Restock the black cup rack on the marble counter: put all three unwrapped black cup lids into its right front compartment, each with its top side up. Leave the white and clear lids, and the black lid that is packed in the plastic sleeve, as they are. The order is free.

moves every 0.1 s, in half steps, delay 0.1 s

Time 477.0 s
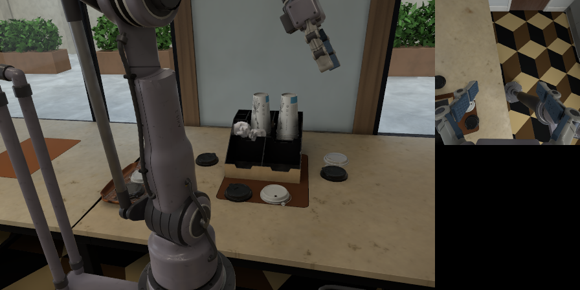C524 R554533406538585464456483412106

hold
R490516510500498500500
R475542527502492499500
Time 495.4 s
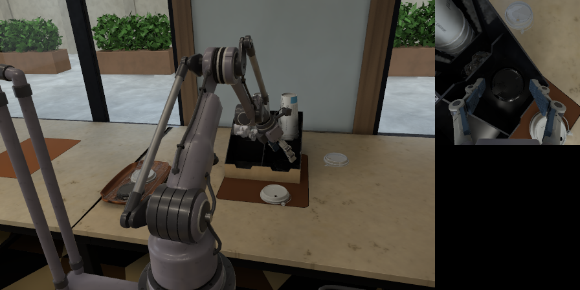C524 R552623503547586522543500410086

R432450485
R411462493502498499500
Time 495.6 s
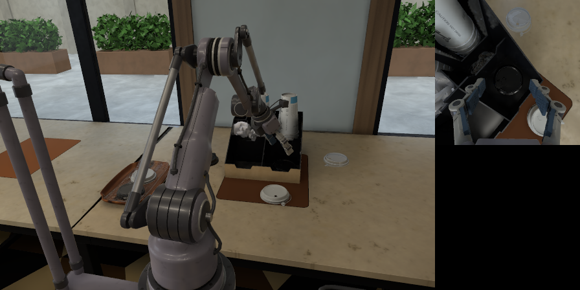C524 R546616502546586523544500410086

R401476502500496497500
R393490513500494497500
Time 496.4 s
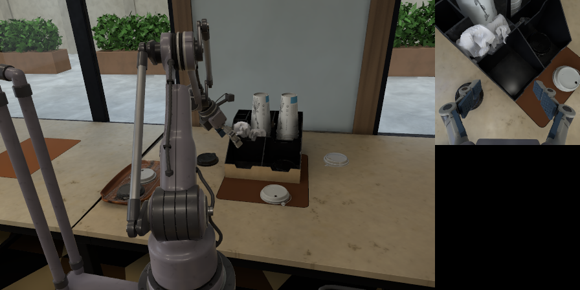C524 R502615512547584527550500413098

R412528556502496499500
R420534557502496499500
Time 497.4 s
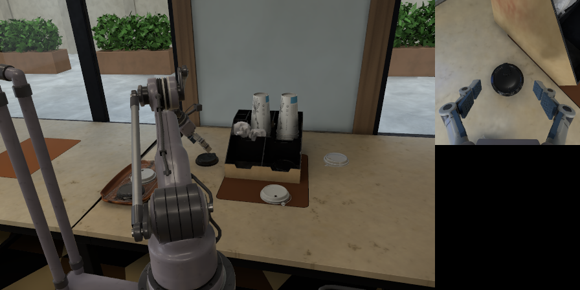C524 R479627530547583530555500416098

R515534511
R518542512
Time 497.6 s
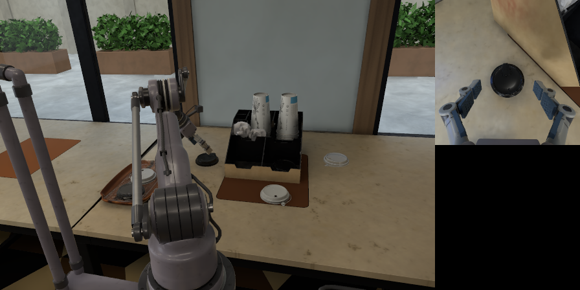C524 R481631531547583530555500416098

R514544510
R509538506
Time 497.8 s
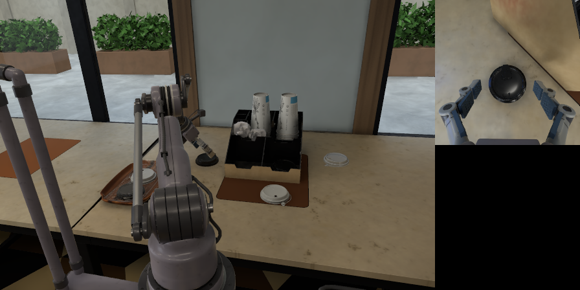C524 R482636532547583530555500416098

R503528500
R500516500
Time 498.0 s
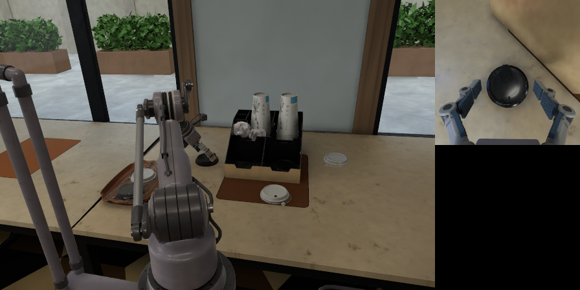C524 R483639532547583530555500416098

hold
hold
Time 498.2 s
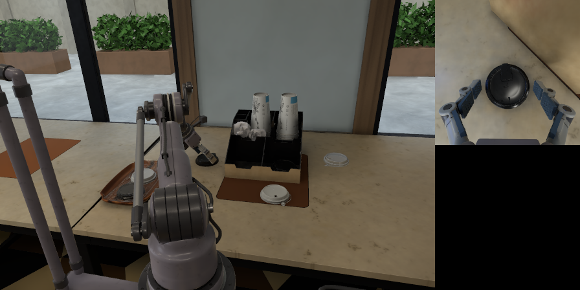C524 R483640532547583530555500416098

hold
R500498500500500500476
hold
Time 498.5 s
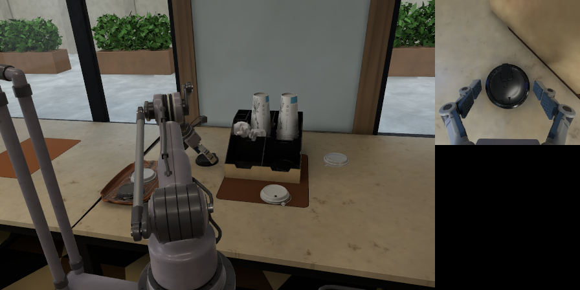C524 R483640532547583530555500416097

hold
hold
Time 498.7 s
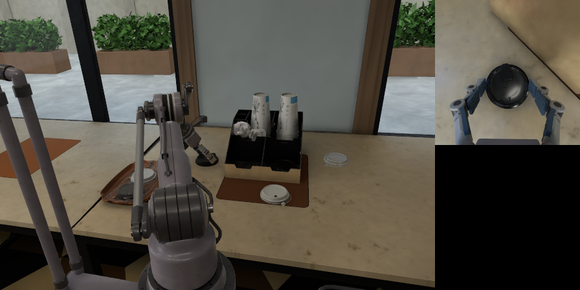C524 R483640532547583530555500416079

hold
hold
R501482494500500500493
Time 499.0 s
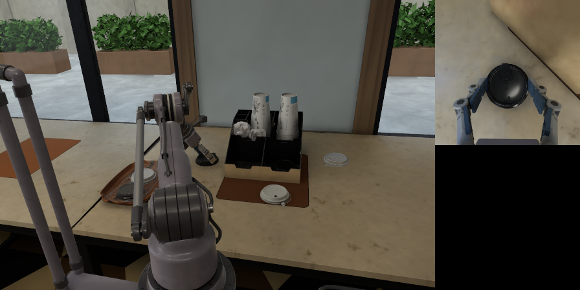C524 R483640532547583530555500416079

R501450487500500500504
R503424476500502500500
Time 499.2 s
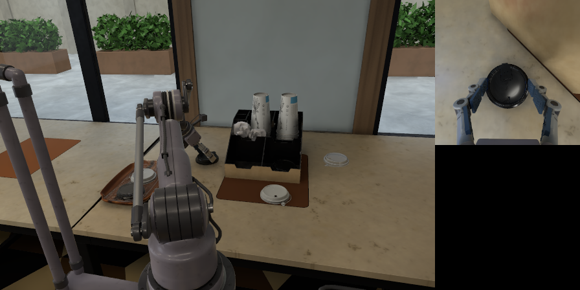C524 R483635531547583530555500416079

R508410463498506501500
R521408453498506501500
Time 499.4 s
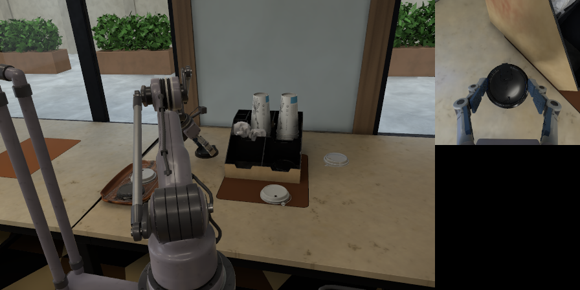C524 R484625527547583529553500415079

R534414448498506501500
R549424448500506503500
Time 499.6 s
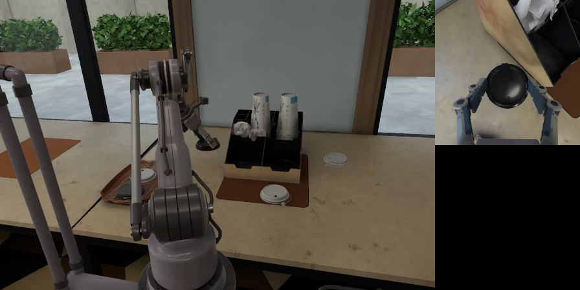C524 R487615521547584528551500414079

R564436449500506503500
R580450450498506501500
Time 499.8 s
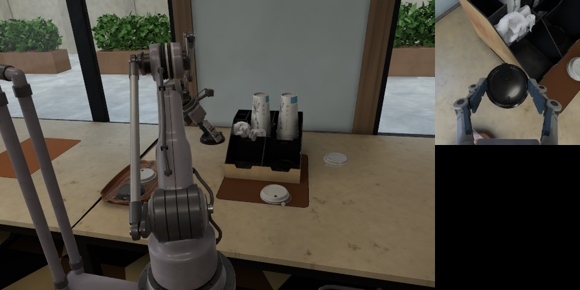C524 R494608515546584527549501413079

R589466453498506501500
R596482458498506501500
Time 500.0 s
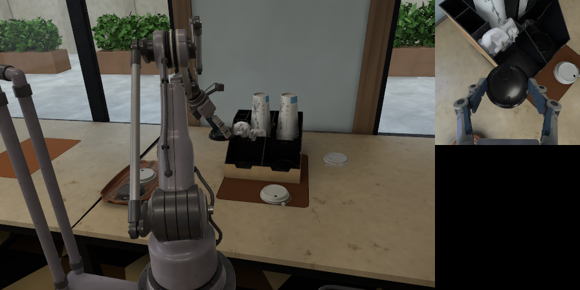C524 R504604510547585525547500412079

R600494465498506501500
R603504473498506501500
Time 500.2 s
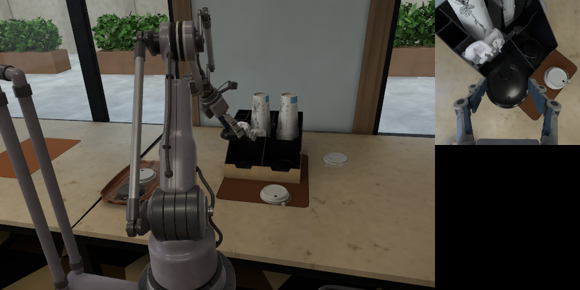C524 R515603505546585524546500411079

R602514478500506500500
R600524485500506500500
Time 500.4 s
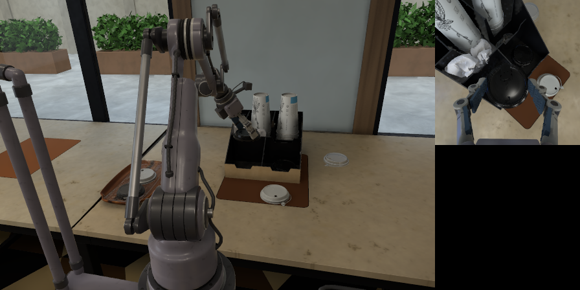C524 R526604503547585523544500410079

R596532490
R581534496
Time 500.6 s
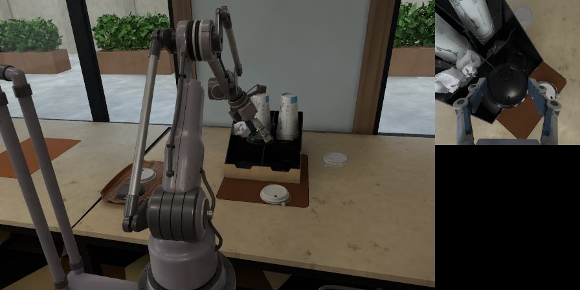C524 R537608501547586522542500409079

R557530501
R534520503
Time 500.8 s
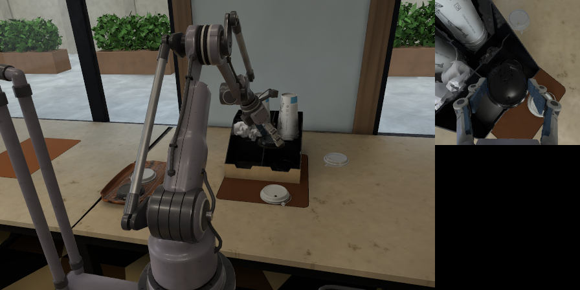C524 R544611501547586522542500409079

R514508502
R503502500
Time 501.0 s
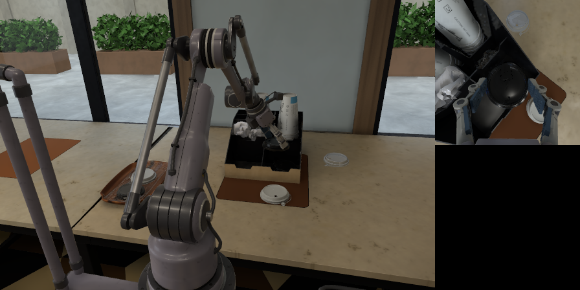C524 R545612502547586522542500409079

hold
hold
R518518504
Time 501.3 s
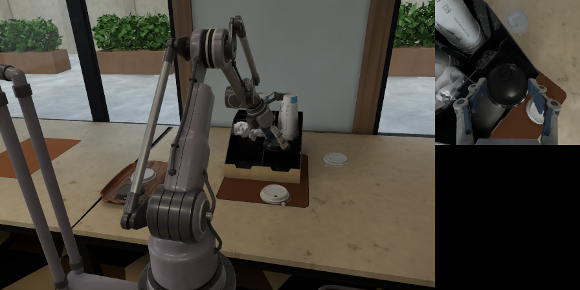C524 R546612502547585522542500409079

R537540510
R538554512
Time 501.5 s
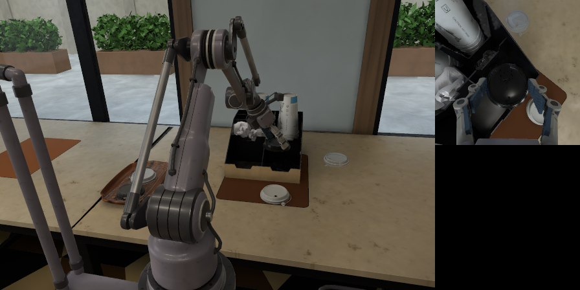C524 R548615502547585522542500409079

R525558511
R513554505
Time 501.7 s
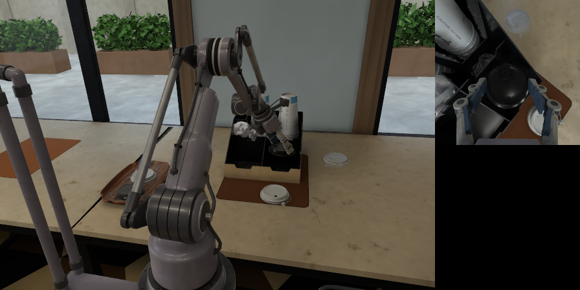C524 R552622504547586522542500409079

R504546502
R500538500
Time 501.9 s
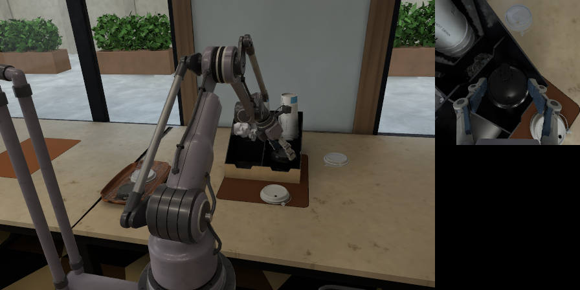C524 R553627504547585522542500409079

R499530498
R498518501
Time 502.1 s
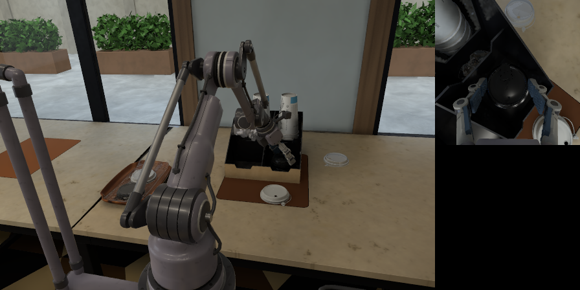C524 R553631504547585522542500409079

R498508501498500501510
R500502500498500501506
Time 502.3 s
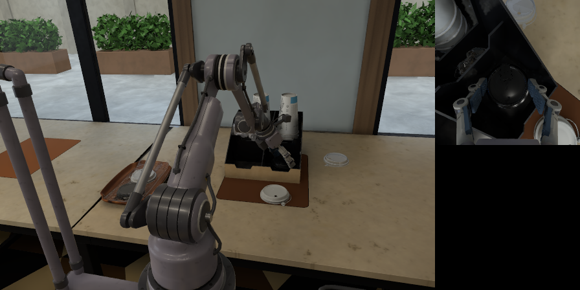C524 R553633504547585522542500409079

hold
hold
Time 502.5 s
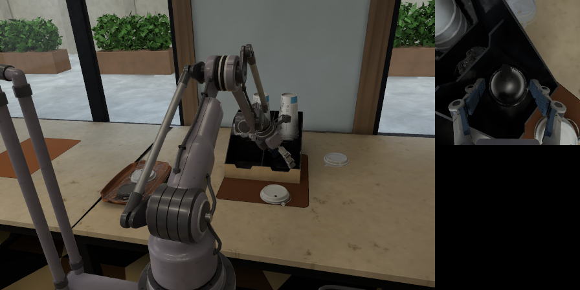C524 R553633504547586521542500409089

hold
hold
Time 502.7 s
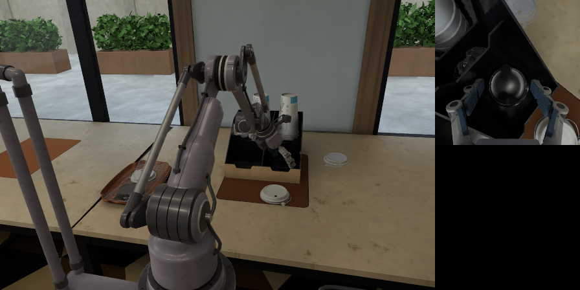C524 R553633504547586521542500409089

hold
hold
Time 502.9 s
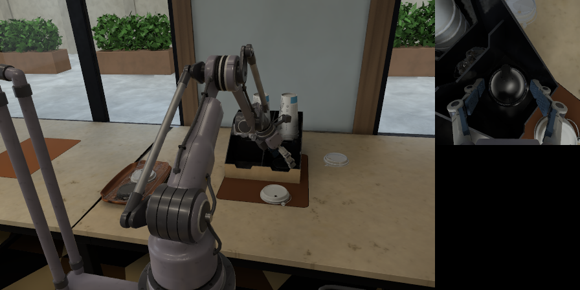C524 R553633504547586521542500409085

hold
hold
R500472500
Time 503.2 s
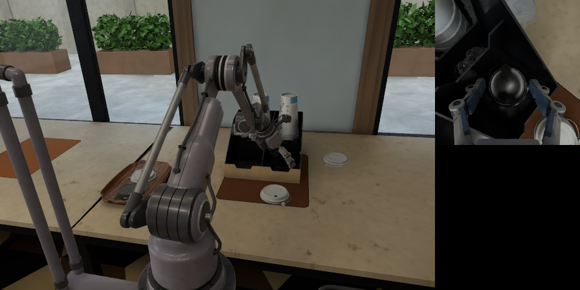C524 R553633504547586521542500409085

R500442500
R499422498
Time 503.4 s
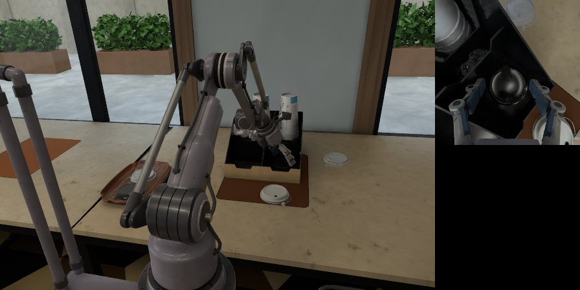C524 R553627504547586521542500409085

R498412497
R497412490502500499500
